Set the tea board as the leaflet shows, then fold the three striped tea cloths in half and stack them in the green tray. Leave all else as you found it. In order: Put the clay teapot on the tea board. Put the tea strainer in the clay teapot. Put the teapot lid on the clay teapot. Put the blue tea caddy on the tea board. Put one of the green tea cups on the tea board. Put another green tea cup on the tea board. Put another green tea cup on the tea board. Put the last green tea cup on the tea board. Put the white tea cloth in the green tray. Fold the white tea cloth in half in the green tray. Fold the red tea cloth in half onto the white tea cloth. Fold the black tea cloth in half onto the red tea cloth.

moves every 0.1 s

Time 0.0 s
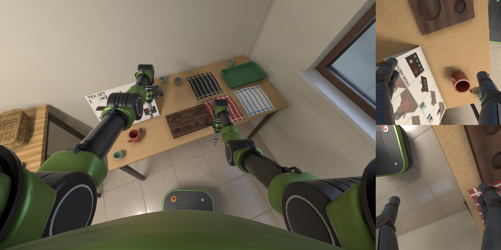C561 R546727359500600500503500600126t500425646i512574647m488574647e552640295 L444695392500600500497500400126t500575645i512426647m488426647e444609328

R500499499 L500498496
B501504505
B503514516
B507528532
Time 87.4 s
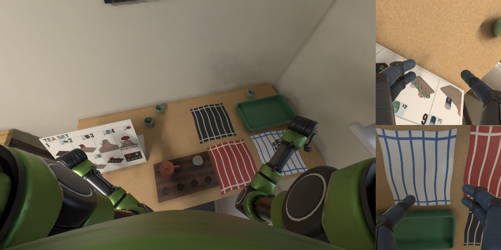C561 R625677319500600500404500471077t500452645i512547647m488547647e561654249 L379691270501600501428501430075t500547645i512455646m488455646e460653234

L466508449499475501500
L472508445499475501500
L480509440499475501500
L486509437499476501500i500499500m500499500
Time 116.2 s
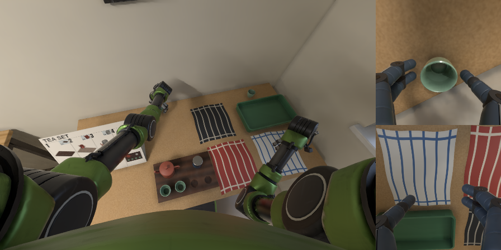C561 R620677318500600500404500471077t500452645i512547647m488547647e556654248 L444713399500600500409500541073t500545645i512455647m488455647e450624312

hold
hold
L500498498
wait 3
Lt500495500i500504500m500504500
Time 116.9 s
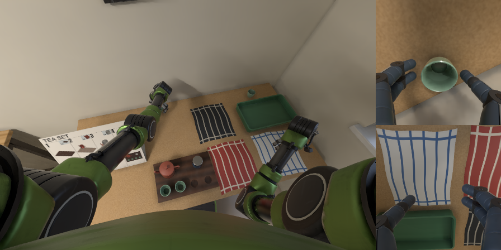C561 R620677318500600500404500471077t500452645i512547647m488547647e556654248 L444713399500600500409500541073t500545645i512455647m488455647e450624312

Li500505500m500505500
L499499498t500495500
Lt500495500i500505500m500505500
Lt500495500i500505500m500505500
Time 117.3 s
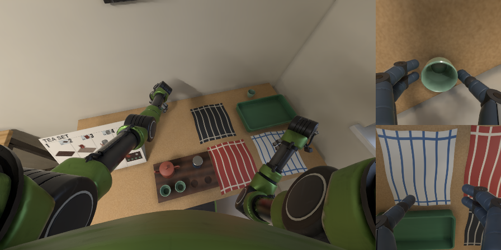C561 R620677318500600500404500471077t500452645i512547647m488547647e556654248 L444713398500600500409500541061t500539645i512461647m488461647e450624312

Lt500495500i500505500m500505500
Lt500495500i500505500m500505500
Lt500495500i500505500m500505500
Lt500495500i500505500m500505500
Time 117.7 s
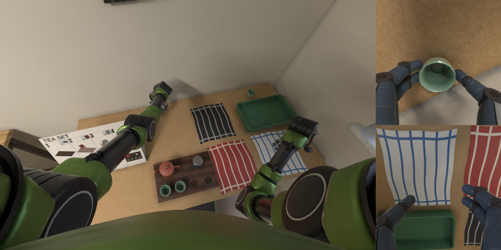C561 R620677318500600500404500471077t500452645i512547647m488547647e556654248 L444713398500600500409500541050t500534645i512467647m488466647e450624312

Lt500495500i500505500m500505500
Lt500501500i500505500m500501500
Lt500497499i500502499m500502499
Lt500493499i500504499m500505499
Lt500489498i500505499m500507499
Li500506499m500507499
Li500507498m500508498
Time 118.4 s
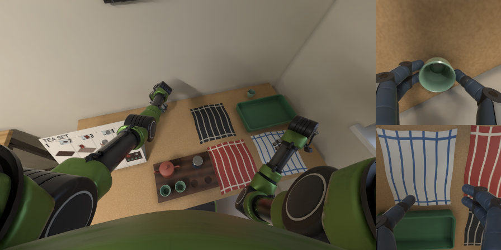C561 R620677318500600500404500471077t500452645i512547647m488547647e556654248 L444713398500600500409500541047t500532645i512469647m488467647e450624312

hold
L499495498
L500489498
L500478498
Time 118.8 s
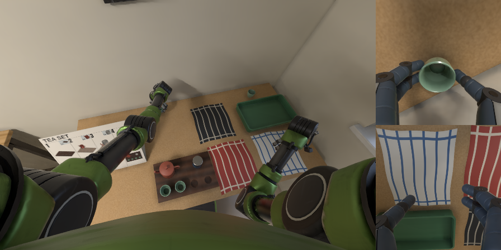C561 R620677318500600500404500471077t500452645i512547647m488547647e556654248 L444712398500600500409500541046t500532645i512469646m488468646e449625311

L500466497
L503457492500501500500
L507452483500502500500
L514456472500504500500
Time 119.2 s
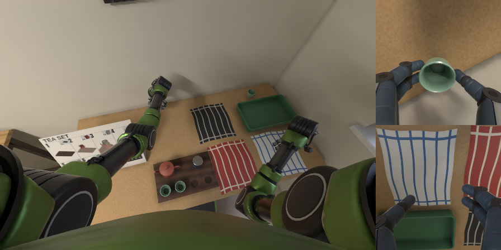C561 R620677318500600500404500471077t500452645i512547647m488547647e556654248 L445700397500600500409500541046t500532645i512469646m488468646e449632304

L520466461500507500500
L525476452499509500500
L528484447499510500500
L529488445499510500500
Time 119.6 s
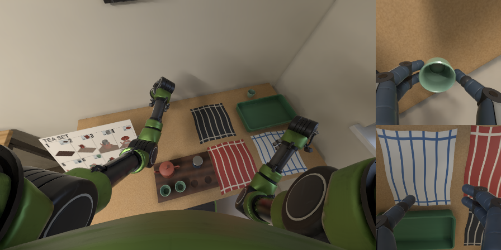C561 R620677318500600500404500471077t500452645i512547647m488547647e556654248 L453691383500600501413499549046t500532645i512469646m488468646e450642290

L529490445499510500500
L529490445499510500500
L529490446500510500500
L529490445500510499500
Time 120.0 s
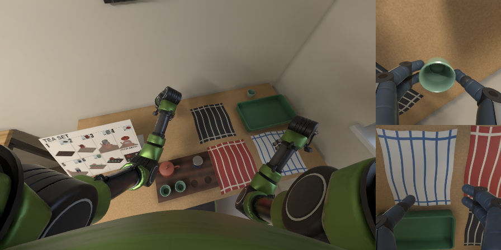C561 R620677318500600500404500471077t500452645i512547647m488547647e556654248 L462687366499600500419499558046t500532645i512469646m488468646e451649275

L528491445499510499500
L527493444499511500500
L526495443499511500500
L524496443499512500500
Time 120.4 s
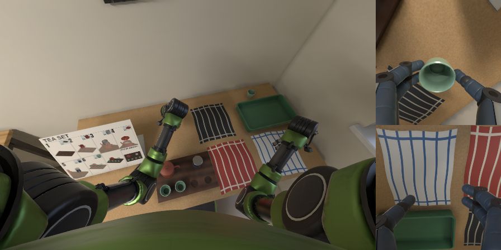C561 R620677318500600500404500471077t500452645i512547647m488547647e556654248 L472685349500600501426499568046t500532645i512469646m488468646e449653261

L523497442499511500500
L522498442499512499500
L522498442500512499500
L522499442500512499500
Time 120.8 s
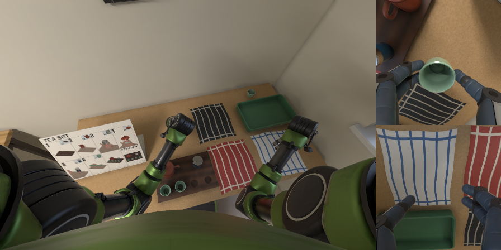C561 R625677319500600500404500471077t500452645i512547647m488547647e561654249 L485684331500600500436500577046t500532645i512469646m488468646e449654249

L522498442500512500500
L522499442499512500500
L522499442499511500500
L523500442499511499500
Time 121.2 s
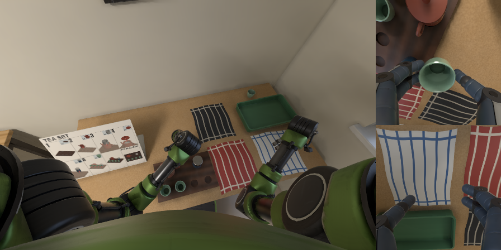C561 R625677319500600500404500471077t500452645i512547647m488547647e561654249 L492684313499600501447499584046t500532645i512469646m488468646e442654241

L523501442499512499500
L524505443499512499500
L525509444499512500500
L526514445499512500500
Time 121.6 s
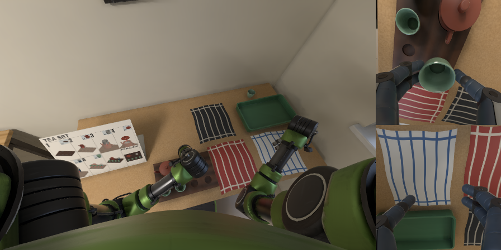C561 R625677319500600500404500471077t500452645i512547647m488547647e561654249 L500685294500600501458499591046t500532645i512469646m488468646e435654238

L526518447499513500500
L523525452499512499500
L519533461499509499500
L513538473
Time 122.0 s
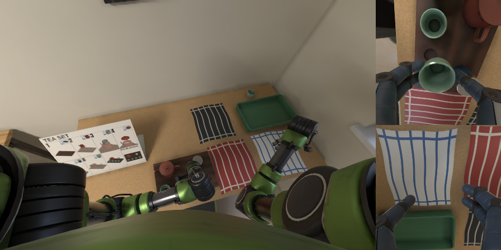C561 R625677319500600500404500471077t500452645i512547647m488547647e561654249 L508692279500600501470499596046t500532645i512469646m488468646e431653241

L507538485
L503532494
L500525498
L500517499
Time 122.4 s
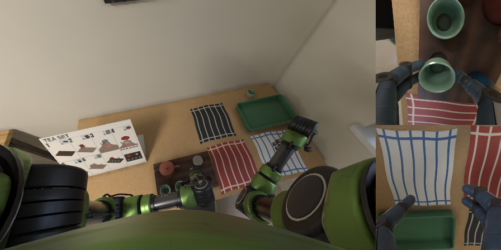C561 R625677319500600500404500471077t500452645i512547647m488547647e561654249 L510703275500600500472500596046t500532645i512469646m488468646e431653241

L499509499500501500500
hold
hold
hold
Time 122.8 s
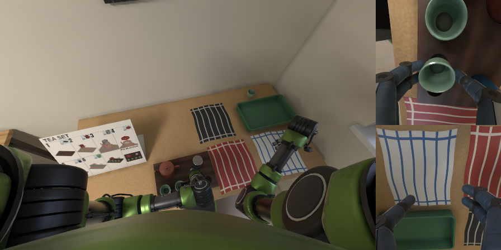C561 R625677319500600500404500471077t500452645i512547647m488547647e561654249 L510706275500600500473500596046t500532645i512469646m488468646e430653241

hold
hold
L500500500
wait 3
L499501500
L498502500
L498505501
L498506500t500491498i500506500m500508499
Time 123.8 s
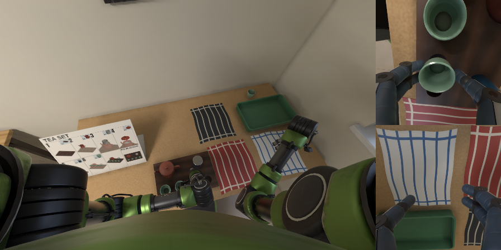C561 R625677319500600500404500471077t500452645i512547647m488547647e561654249 L510706276500600500473500596046t500532645i512469646m488468646e430653241

L499508500
L499508499
L499508499
L499506499
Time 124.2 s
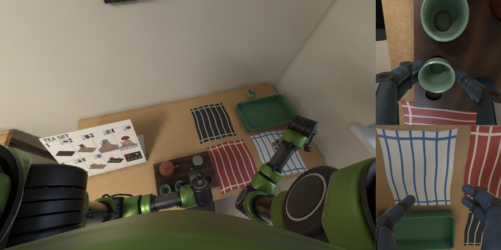C561 R625677319500600500404500471077t500452645i512547647m488547647e561654249 L510709276500600500473500596046t500531645i512469647m488467647e430653241

L499505499
L499504499
hold
hold
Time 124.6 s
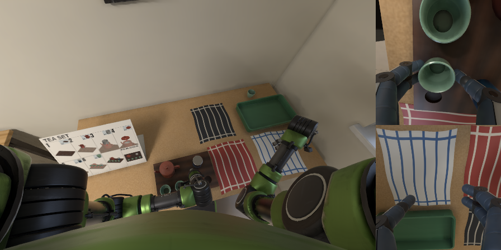C561 R625677319500600500404500471077t500452645i512547647m488547647e562654249 L509711276500600500473500596046t500531645i512469647m488467647e430653241

hold
Lt500493499i500505499m500506499
Lt500498500i500502500m500502500
Lt500501500i500499500m500499500
Lt500502500i500498500m500498500
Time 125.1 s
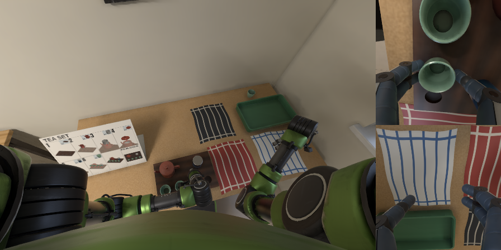C561 R625677319500600500404500471077t500452645i512547647m488547647e562654249 L509711276500600500473500596049t500533645i512468647m488466647e430653241

Lt500503500i500496500m500496500
Lt500504500i500495500m500495500
Lt500508500i500492500m500493500
Lm500495500
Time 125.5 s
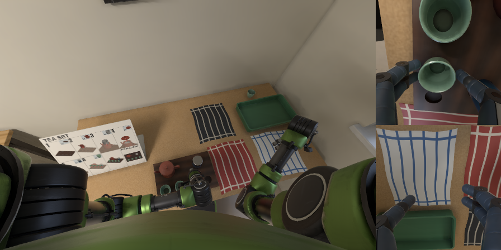C561 R625677319500600500404500471077t500452645i512547647m488547647e561654249 L509711276500600500473500596061t500539645i512462647m488461647e430653241

hold
Lm500499500
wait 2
L500492499
L500483500t500501500m500499500
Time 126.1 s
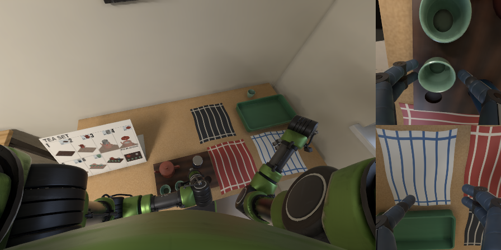C561 R625677319500600500404500471077t500452645i512547647m488547647e561654249 L509710276500600500473500596065t500541645i512459647m488459647e430653241

L499469500
L497459502
L492451510500502500500
L485448520500504500500
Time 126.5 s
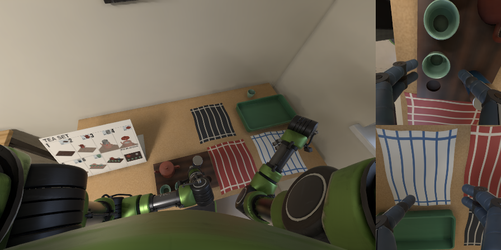C561 R625677319500600500404500471077t500452645i512547647m488547647e561654249 L509699277500600500473500596066t500542645i512459647m488459647e430653241

L479452529500506500500
L474460534500507500500
L475469533501507500500
L478475529501506500500
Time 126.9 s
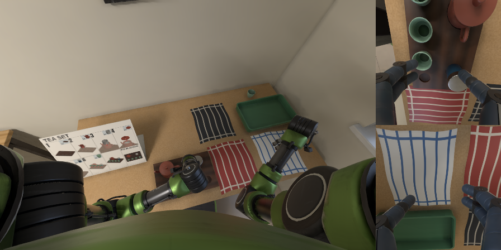C561 R625677319500600500404500471077t500452645i512547647m488547647e561654249 L502685287500600499480501598066t500542645i512459647m488459647e429653237

L483481522
L488487516501503500500
L493492509
L496496504
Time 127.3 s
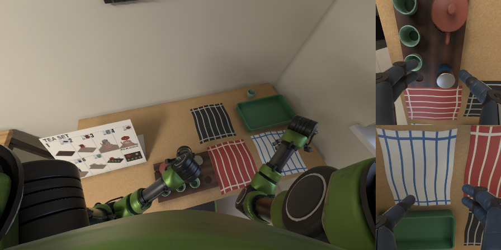C561 R625677319500600500404500471077t500452645i512547647m488547647e561654249 L497680293501600500484500599066t500542645i512459647m488459647e430653235

hold
hold
hold
hold
B500495505
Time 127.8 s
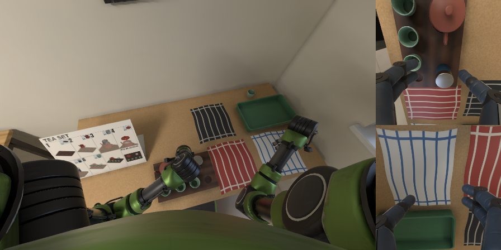C561 R625677319500600500404500471077t500452645i512547647m488547647e561654249 L497680294500600500484500599066t500542645i512459647m488459647e430653235

B500485514
B500473525
L504500499500500501500 B501463535
B502454543
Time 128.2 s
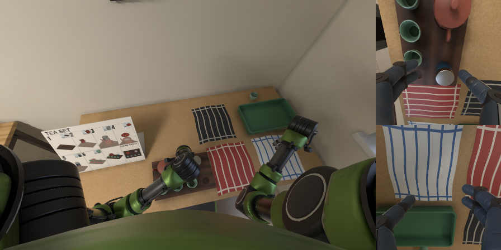C560 R625677324500600500404500471077t500452645i512547647m488547647e562654254 L496680299501600500484500599066t500542645i512459647m488459647e430653239

B502446551
B502440556
B503436560
B504434562
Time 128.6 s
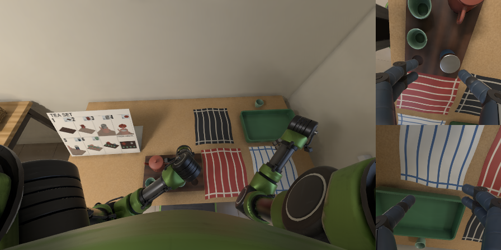C561 R626679324500600500405500469077t500452645i512547647m488547647e564656253 L498682296500600500482500598066t500542645i512459647m488459647e432655236

B504435562
B503437560
B502441556
B502447551
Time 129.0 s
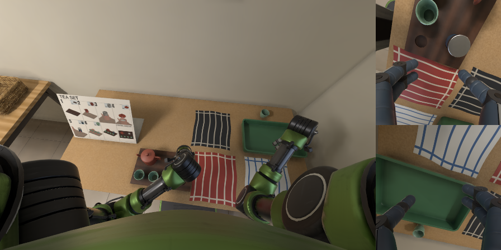C561 R627677323500600500405500469077t500452645i512547647m488547647e564654252 L500680295500600500483500598066t500542645i512459647m488459647e433652235

B502455543
B501464534
B500474524
B500485514
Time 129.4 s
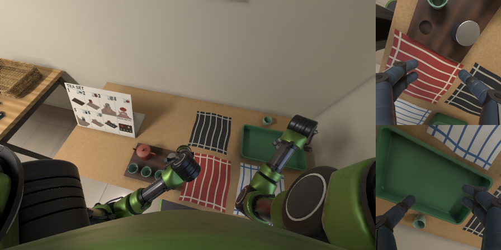C561 R625681325500600500404500471077t500452645i512547647m488547647e560658255 L496684300500600500484500599066t500542645i512459647m488459647e428656240

hold
hold
hold
hold
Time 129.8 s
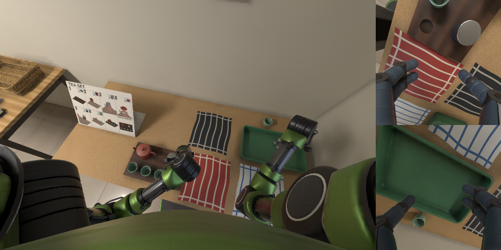C561 R624681324500600500404500472077t500452645i512547647m488547647e560658255 L496684300500600500485500599066t500542645i512459647m488459647e429656241

hold
L501499499
hold
hold
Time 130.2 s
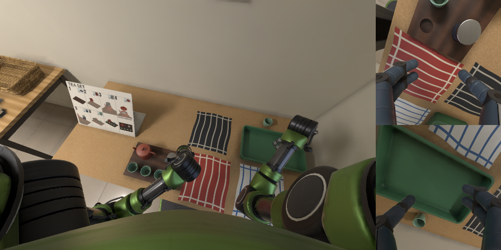C561 R625681324500600500404500472077t500452645i512547647m488547647e560658255 L496684300500600500485500599066t500542645i512459647m488459647e429657241

hold
R500500505500501500500 L494499503500499500500
R502502511500502500500 L488498508500497500500
R504505522500503500500 L479497516500494500500
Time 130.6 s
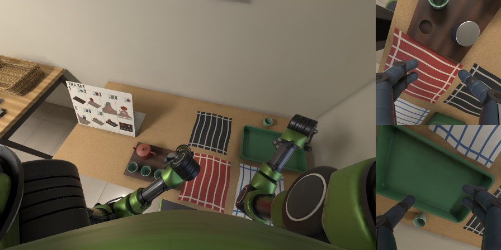C561 R626681325500600500404500473077t500452645i512547647m488547647e561658256 L495683301500600500484500599066t500542645i512459647m488459647e429657241

R505507531500504500500 L471496523500491500500
R507508541500506500500 L462494529500489500500
R508509546500507500500 L456494533501488500500
R509510550501507500500 L452494534501487500500
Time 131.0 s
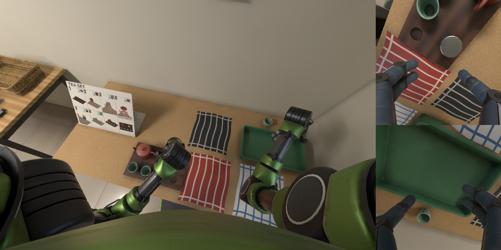C561 R628684337500600499402500478077t500452645i512547647m488547647e566656265 L485682309500600499474501596066t500542645i512459647m488459647e431656237

R509511550501507499500 L450494532501487500500m500501500
R509510551501508499500 L447494529501486501500
R509510551500508499500 L445494525501485501500
R509510551500508500500 L443495522501483501500
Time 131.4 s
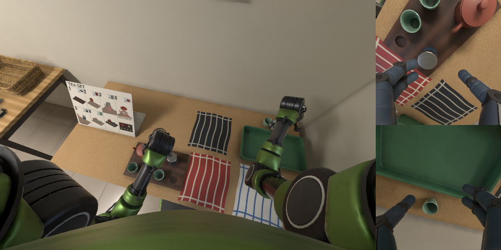C561 R631688354500600500401500487077t500452645i512547647m488547647e572652278 L468680319501600500459501591066t500542645i512459647m488459647e435656234

R509511550501507500500i500499500m500499500 L442496518501481501500
R508514549501508500500 L441497514500480501500
R508519546501508499500 L440498511500480501500
R507528539 L439498509500480501500
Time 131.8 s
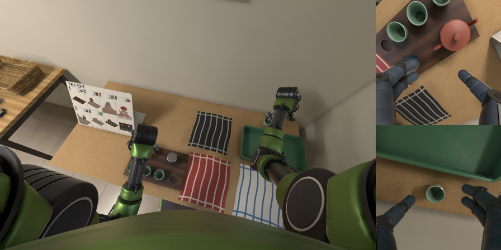C561 R634693370500600500400500495077t500452645i512546647m488546647e578644292 L450679325501600500441501581066t500542645i512459647m488459647e441657233

R505537530501504499500 L439498508500480501500
R503542518 L442498507500481501500
R501543508501501500500 L446498506501483501500
R500539502 L452498505501485501500
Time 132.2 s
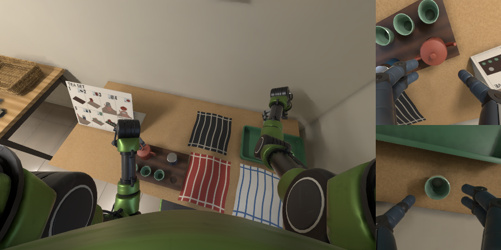C561 R635705378500600500400500499076t500452645i512546647m488546647e581638300 L431679328501600500425501566066t500542645i512459647m488459647e445657237

R499534499 L459499504500487501500
R499525499 L469499504500490501500
R499518499 L478499502500493501500
R499510499 L487499501
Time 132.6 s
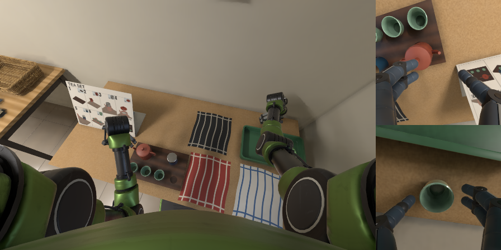C561 R635715378500600500400500499076t500452645i512546647m488546647e582636302 L420679329501600500417500556066t500542645i512459647m488459647e446658241

hold
hold
hold
hold
Rt500505500i500495500m500495500
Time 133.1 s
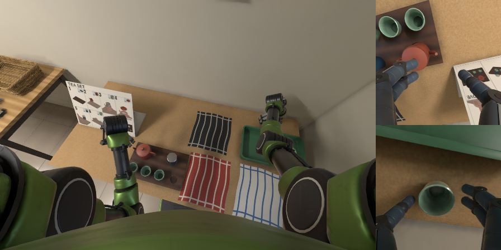C561 R635716378500600500400500499076t500452645i512546647m488546647e582635303 L418678329500600500417500555066t500542645i512459647m488459647e446658242

hold
Rt500505500i500495500m500495500
Rt500505500i500495500m500495500
Rt500505500i500495500m500495500
